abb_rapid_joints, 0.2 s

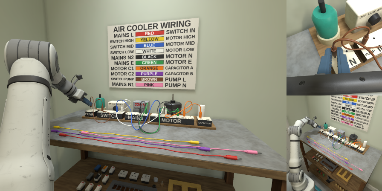R joints -38 29 76 -52 59 83, 687 293 84, 71 -31 -64, -40 -92 0, 10. Torso joints 200. Camera -55 -208 248, 97 22 -14, 22 -97 0
MoveAbsJ [-37.6,28.6,75.9,-52.0,58.7,82.8], vmax, fine, tool0;
g_MoveTo 10.1;
Set_torso [200.3];

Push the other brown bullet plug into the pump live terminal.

MoveAbsJ [-37.6,28.7,76.5,-52.4,58.2,83.5], vmax, fine, tool0;
g_MoveTo 0.0;
